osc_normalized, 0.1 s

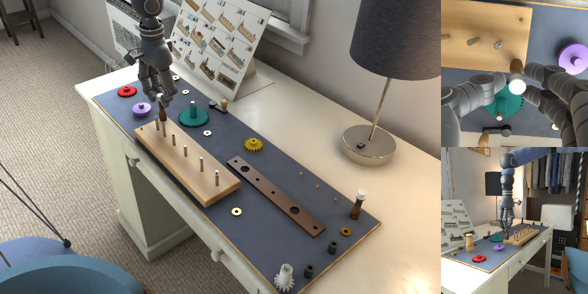R 642 -93 122, -1 0 -100, -23 97 0, 20, tips 0 -22 177, 15 20 178, -15 21 178. Base. Camera 402 -949 701, 33 67 -66, 89 -45 -1

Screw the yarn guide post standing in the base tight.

[0.006, 0.005, 0.002, -0.005, -0.011, 0.253, 0.74, 0.000, 0.000, 0.000, 0.000, 0.000, 0.000, 0.000, 0.000, 0.000, 0.000, 0.000, 0.000]
